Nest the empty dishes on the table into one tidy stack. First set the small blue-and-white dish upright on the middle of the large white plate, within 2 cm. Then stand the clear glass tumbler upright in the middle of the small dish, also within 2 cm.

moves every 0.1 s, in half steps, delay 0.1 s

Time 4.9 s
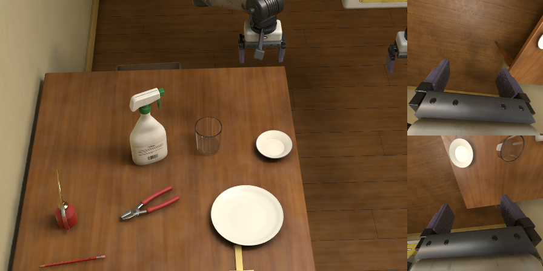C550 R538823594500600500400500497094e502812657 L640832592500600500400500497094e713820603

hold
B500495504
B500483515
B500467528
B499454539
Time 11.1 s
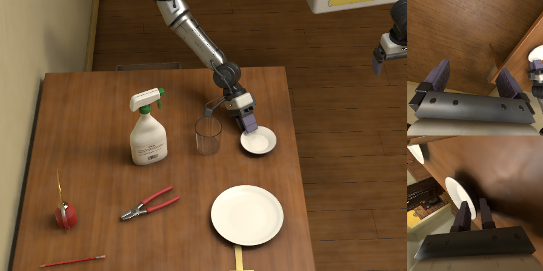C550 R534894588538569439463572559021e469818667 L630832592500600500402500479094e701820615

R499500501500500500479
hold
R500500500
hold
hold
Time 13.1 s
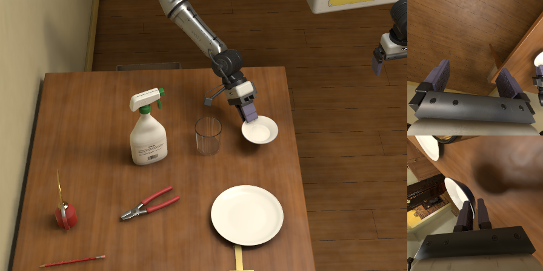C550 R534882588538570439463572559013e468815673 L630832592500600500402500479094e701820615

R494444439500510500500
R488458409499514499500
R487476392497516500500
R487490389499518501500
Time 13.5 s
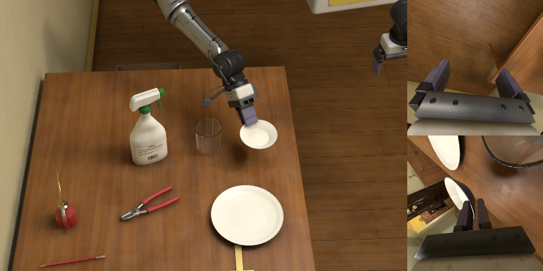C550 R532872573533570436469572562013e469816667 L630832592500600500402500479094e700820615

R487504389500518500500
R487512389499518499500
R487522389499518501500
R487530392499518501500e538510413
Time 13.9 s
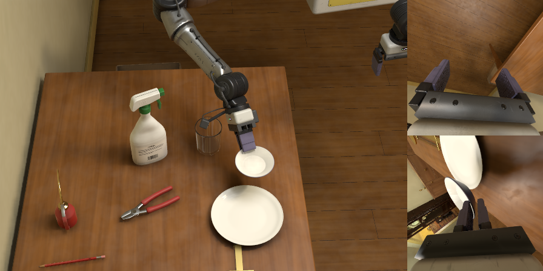C550 R530873549525570433477572566013e474819649 L630832592500600500402500479094e700820615

R488538396499516501500
R487542404499516501500
R490548429500512500500
R494544457499508499500
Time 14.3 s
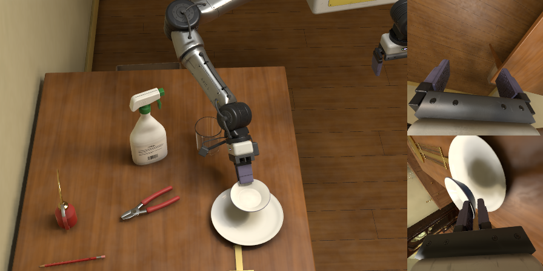C550 R528882527516570430485572568013e485823628 L630832592500600500402500479094e700820615

R495528483499504501500
R496512496
hold
hold
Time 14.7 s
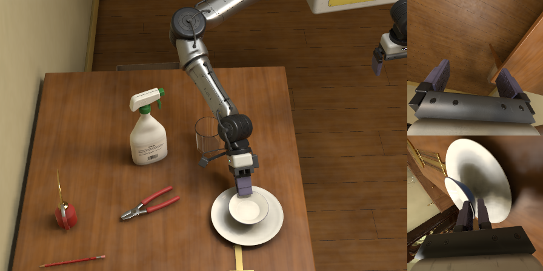C550 R527886524515570430486572568013e487825625 L630832592500600500402500479094e700820615

R500516500
R499532499
R499534499
R500524500500500500515
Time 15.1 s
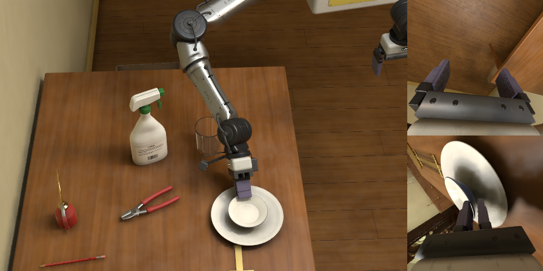C550 R527891524515570430486572568013e488827625 L630832592500600500402500479094e700820615

R500512500500500500506
R497504500
hold
hold
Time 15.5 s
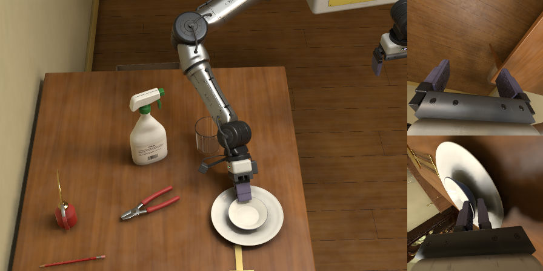C550 R527893524515569430486572568022e488828624 L630832592500600500402500479094e700820615

hold
hold
hold
R499484514
R495466528500500500540
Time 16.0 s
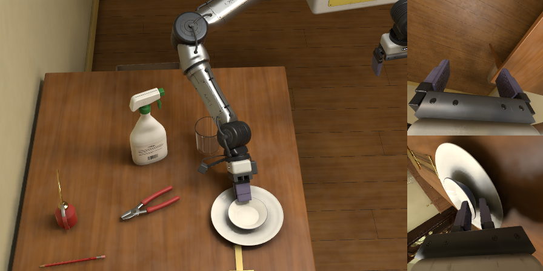C550 R527893524515570430486572568019e488828624 L630832592500600500402500479094e700820615

R489448533503500500540e474470531
R488438535506500500540
R483428542513500502540
R477424555522500504540
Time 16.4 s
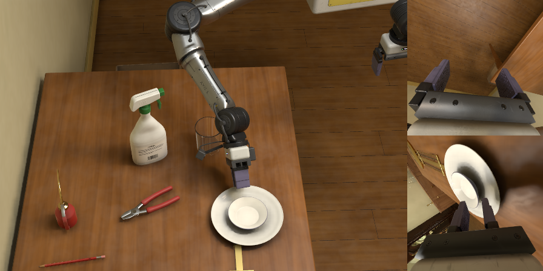C550 R525883530514571431486571569033e483822631 L630832592500600500402500479094e701820615

R471426566529500506540
R467436575535498506540
R466446576537498505534
R466456573538500507500
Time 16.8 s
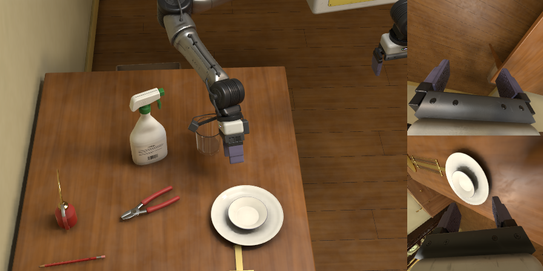C550 R519867544511583446483555582069e477817641 L630832592500600500402500479094e701820615

R465466572536500508500
R466474573536500508500
R465486572536500508500
R466496570538500507500
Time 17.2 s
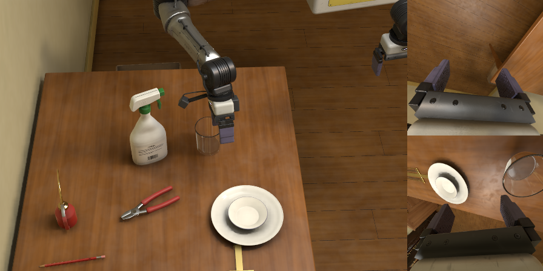C550 R511859562506596472480528594094e474815649 L630832592500600500402500479094e701820615

R468518569538500507500
R468538563534500508500
R479552543524500506500
R490550522513500502500
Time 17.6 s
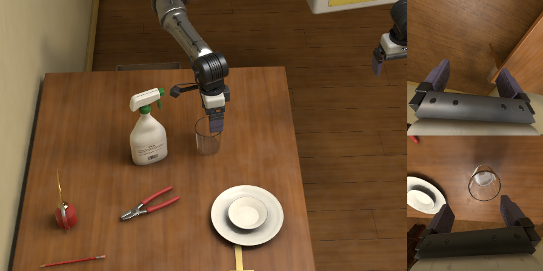C550 R504863574501600494479506598094e473815652 L630832592500600500402500479094e701820615

R497530505
hold
hold
R500500500
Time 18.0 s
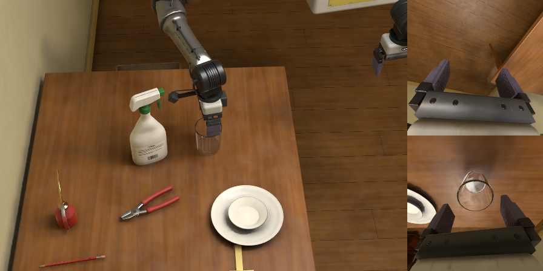C550 R503869577500600500479500598094e473816652 L630832592500600500402500479094e701820615

R500504500
R497522500
R497540500
R499554501
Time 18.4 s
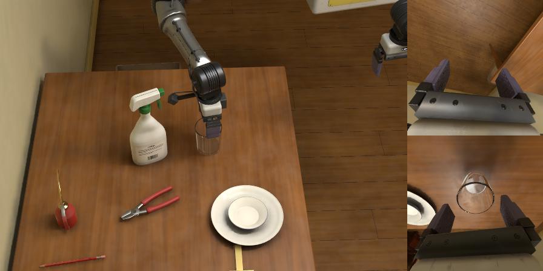C550 R503874577500600500479500598094e473816652 L630832592500600500402500479094e700820615

R500558500
R500552500
R500542500
R500524500
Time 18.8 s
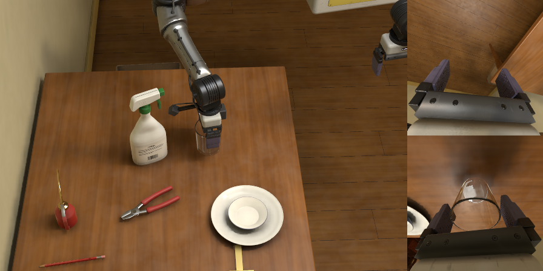C550 R503885577500600500479500598094e473818650 L630832592500600500402500479094e700820615

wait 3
R500500500500500500460
R500500500500500500460
R500500500500500500460
hold
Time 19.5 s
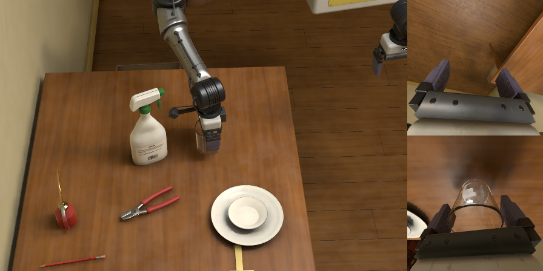C550 R503886577500600500479500598094e473818650 L630832592500600500402500479094e700820615

R500500500500500500460
R500500500500500500460
R500500500500500500490
R500500500500500500490
R500500500500500500490
hold
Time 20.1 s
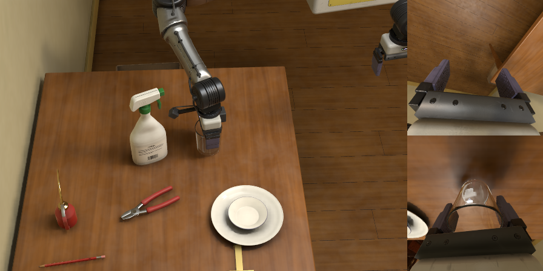C550 R503886577500600500479500598079e473818650 L630832592500600500402500479094e700820615

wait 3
R500476500
R500452500
R499440499
R499444499
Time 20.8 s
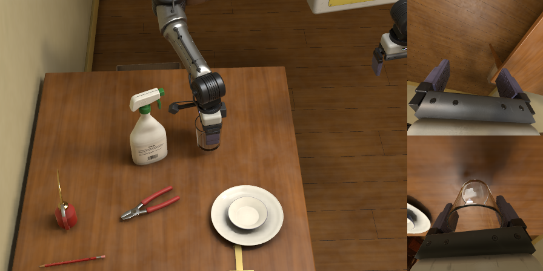C550 R503878577500600500479500598079e473817652 L630832592500600500402500479094e701820615

R499466499
R500488500
R500498500
hold
R502496496
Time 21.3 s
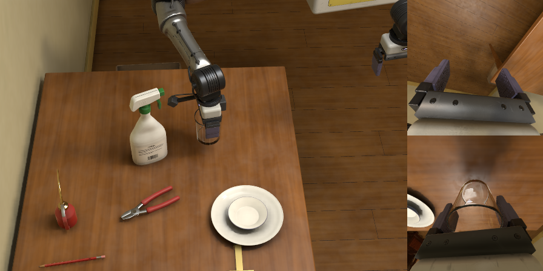C550 R502874577500600500479500598079e473817652 L630832592500600500402500479094e701820615

R508482476500504500500
R518466454500510500500
R530466425500514500500
R537474406500518500500
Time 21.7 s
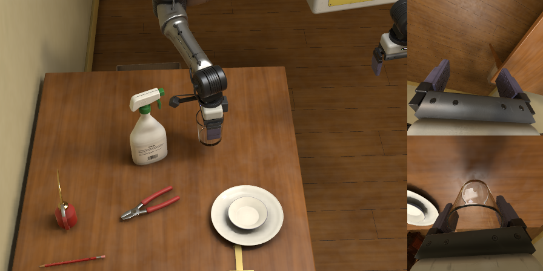C550 R504871572501600500483500598079e474817648 L630832592500600500402500479094e700820615

R543482398500520500500
R544488396499520501500
R542494396499520501500e565498405
R540498395499520501500e574494408
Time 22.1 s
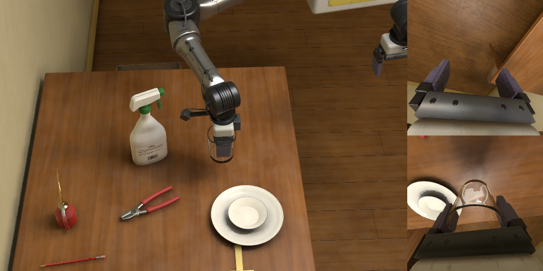C550 R513866552501600501496499600079e485817628 L630832592500600500402500479094e700820615

R542500393499520501500
R543506395499520501500
R541516402499518501500
R538522407499518501500
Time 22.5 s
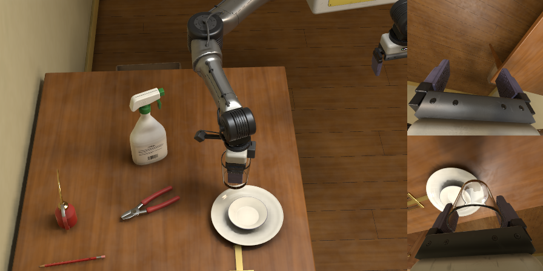C550 R522867529500600501512499599079e503818608 L630832592500600500402500479094e700820615

R528528427499514501500
R520534450499510501500
R507526475
hold
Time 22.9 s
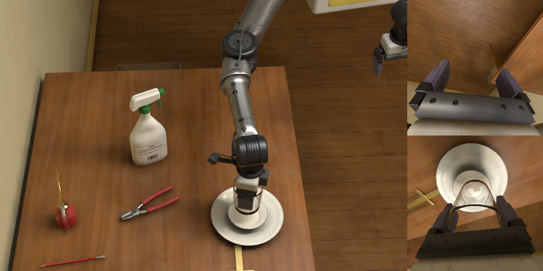C550 R530874513501600500522500597079e528822594 L630832592500600500402500479094e700820615

hold
hold
R500520497
R500540497
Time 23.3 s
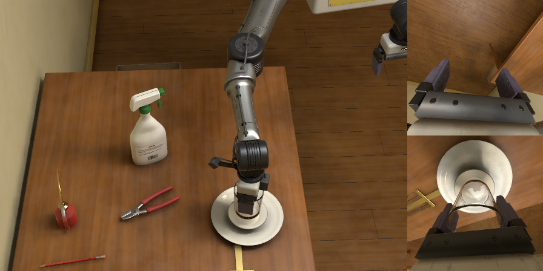C550 R529874513500600500522500597079e528822594 L630832592500600500402500479094e700820615

R499540499
R499526499500500500515
R499512499
hold
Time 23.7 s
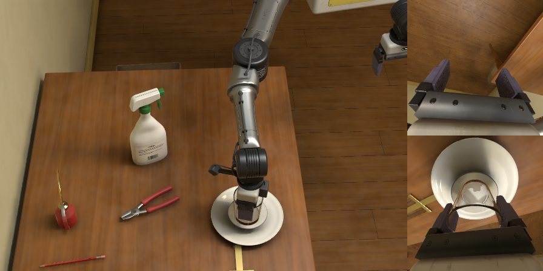C550 R529882512500600500522500597079e532826593 L630832592500600500402500479094e700820615

hold
hold
hold
hold
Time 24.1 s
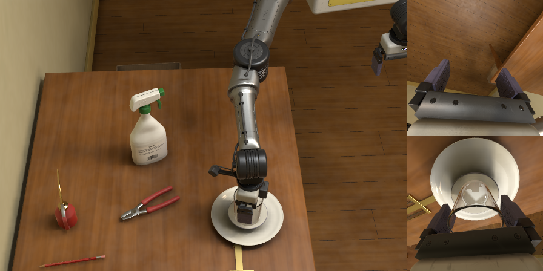C550 R529882512500600500522500597094e531826593 L630832592500600500402500479094e700820615

hold
R500474500
R500444500
R501422504
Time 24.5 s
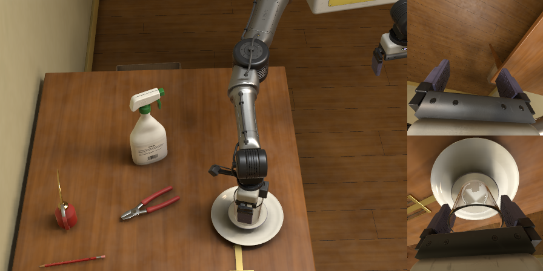C550 R529879512500600500522500597094e530823594 L630832592500600500402500479094e701820615

R502416514e454450517
R506418537e429452531
R509426556
R509440559
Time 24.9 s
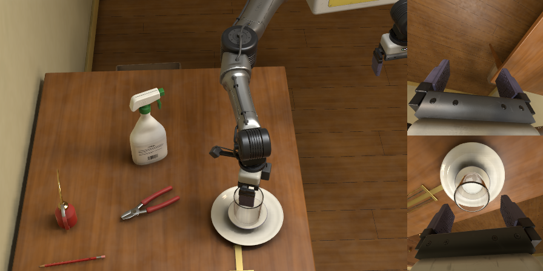C550 R530863516500600500522500597094e520816597 L630832592500600500402500479094e700820615

R510458547
R507478526
hold
R501500501
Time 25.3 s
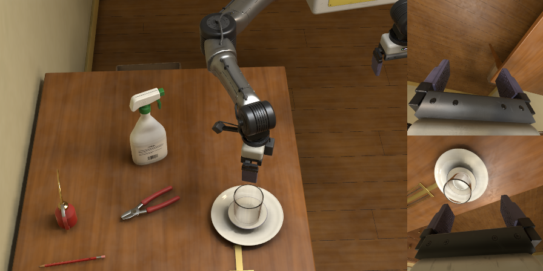C550 R532854526500600500522500597094e509812604 L630832592500600500402500479094e700820615

hold
hold
hold
hold
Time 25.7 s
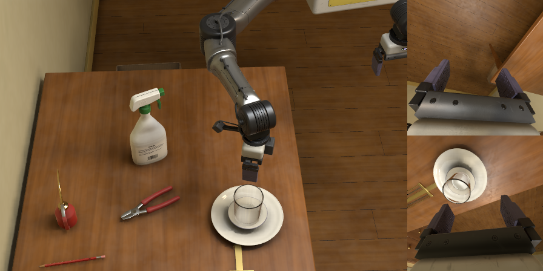C550 R532854526500600500522500597094e509812604 L630832592500600500402500479094e700820615

hold
hold
hold
hold
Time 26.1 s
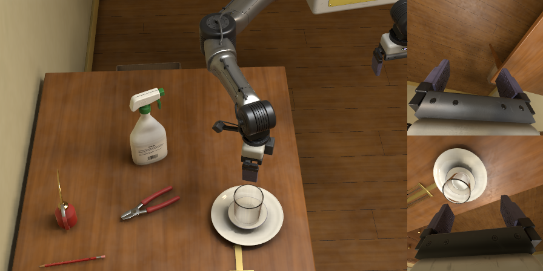C550 R532854526500600500522500597094e509812604 L630832592500600500402500479094e700820615

done
